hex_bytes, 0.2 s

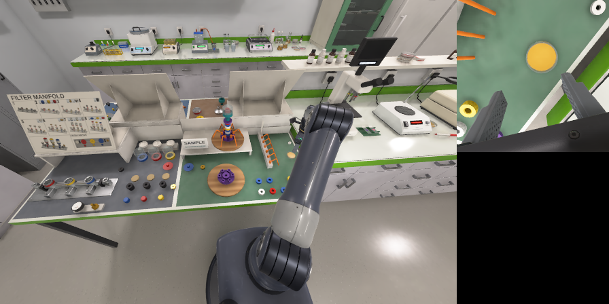R 396 643 600, 0 100 -1, 59 1 81, 68. Base. Head -6 49. Camera 751, 0 76 66, 100 0 0

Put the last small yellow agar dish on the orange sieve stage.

85B8AF94D800800800621800800800800800
